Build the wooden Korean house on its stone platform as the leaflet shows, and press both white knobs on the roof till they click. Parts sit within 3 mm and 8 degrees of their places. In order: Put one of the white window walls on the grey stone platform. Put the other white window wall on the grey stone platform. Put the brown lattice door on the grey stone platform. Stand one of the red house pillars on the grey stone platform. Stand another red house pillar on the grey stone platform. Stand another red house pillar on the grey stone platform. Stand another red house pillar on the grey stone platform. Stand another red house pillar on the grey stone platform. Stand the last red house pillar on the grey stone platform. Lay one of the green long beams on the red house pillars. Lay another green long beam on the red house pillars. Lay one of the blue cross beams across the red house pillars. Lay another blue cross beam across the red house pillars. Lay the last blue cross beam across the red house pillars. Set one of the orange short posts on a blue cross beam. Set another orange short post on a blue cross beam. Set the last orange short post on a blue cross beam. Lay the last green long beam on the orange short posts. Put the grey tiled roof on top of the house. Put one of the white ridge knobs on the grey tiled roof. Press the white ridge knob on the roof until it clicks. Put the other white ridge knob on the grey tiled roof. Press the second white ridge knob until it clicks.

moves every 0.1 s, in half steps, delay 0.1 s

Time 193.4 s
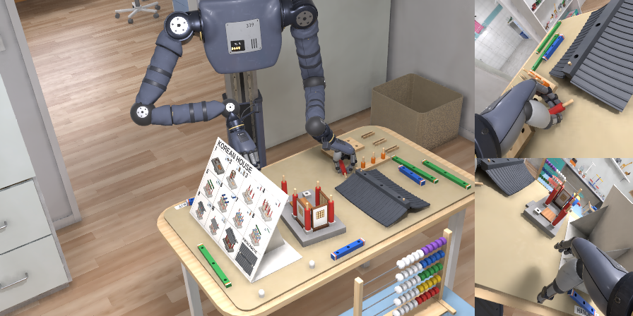C533 R486788683500600500543500410096t515488623i521606624m504606625r487607622l472604602e394733698 L574807692500600500400500492016t515469625i524439626m506438626r490460566l478461559e555754771

Li499502498m500502498r500500497
Li499504499m500504499l501499497
Lt501493498i499505499m499505498r500500497
Lr500500497l501500498
Ll500500498
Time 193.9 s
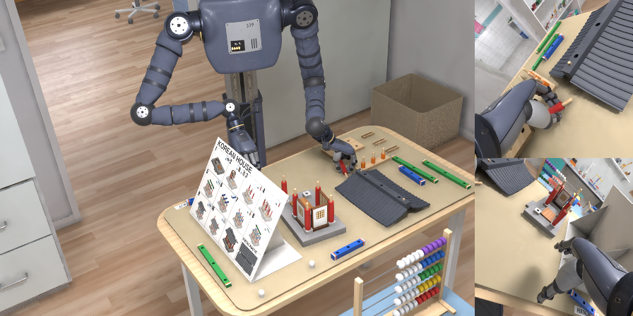C533 R486788683500600500543500410096t515488623i521606624m504606625r487607622l472604602e394733698 L574807692500600500400500492015t515467625i523437626m506437626r490460562l479460556e555754771

L500496500t501492498m500504499r500500497l500500498
L500492502e512498499
L500488502t500492498m500503499r500499498l500499498e518496499
L500484500
L498482500
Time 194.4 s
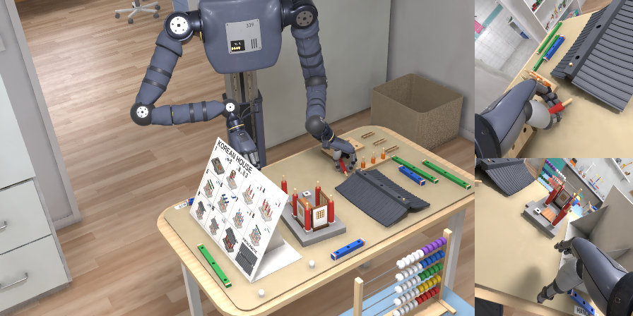C533 R486788683500600500543500410096t515488623i521606624m504606625r487607622l472604602e394733698 L574805693500600500400500492015t515468625i523438626m506438626r490459559l478460553e557753771

L498482500r500499499
L498486500
L500490500
L500494500
hold
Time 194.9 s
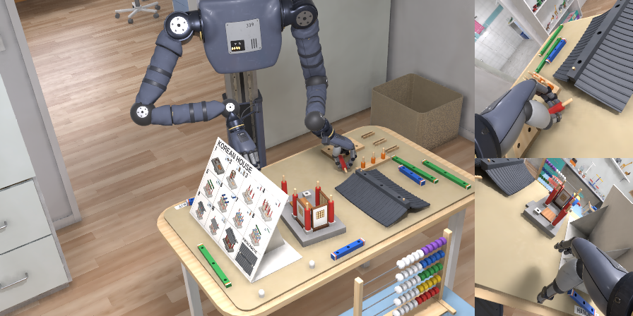C533 R486788683500600500543500410096t515488623i521606624m504606625r487607622l472604602e394733698 L573801693500600500400500492015t514468625i523438626m506437626r490458558l478459553e558753771

L500498500
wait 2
L500484500494502502500
L498466500488506505500
L496450500484508507500
L494444498479510509500
